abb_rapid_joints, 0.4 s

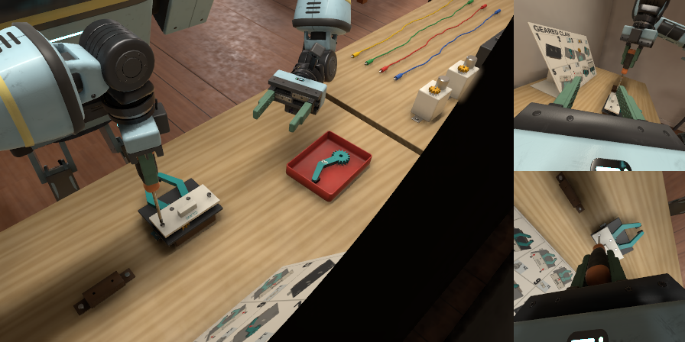R joints 129 13 -91 109 -78 88 -162, 386 11 212, 0 0 -100, -98 21 0, 29. L joints -5 115 -18 124 -127 -58 15, 394 271 200, 42 -91 0, -91 -42 0, 66. Torso joints 403. Base. Camera 838 -115 688, -53 42 -74, 60 80 2
T_ROB_R: MoveAbsJ [129.0,13.0,-90.5,109.0,-78.3,88.2,-162.1], vmax, fine, tool0;
T_ROB_R: g_MoveTo 28.8;
T_ROB_L: MoveAbsJ [-5.0,115.4,-17.6,123.8,-127.3,-57.5,15.1], vmax, fine, tool0;
T_ROB_L: g_MoveTo 66.0;
Set_torso [403.3];
Set_base [0.0,0.0,0.0];

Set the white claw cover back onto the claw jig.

T_ROB_R: MoveAbsJ [128.7,13.1,-90.7,109.0,-78.6,88.1,-162.0], vmax, fine, tool0;
T_ROB_R: g_MoveTo 0.0;
T_ROB_L: MoveAbsJ [-5.3,115.3,-17.5,123.7,-127.4,-57.5,15.1], vmax, fine, tool0;
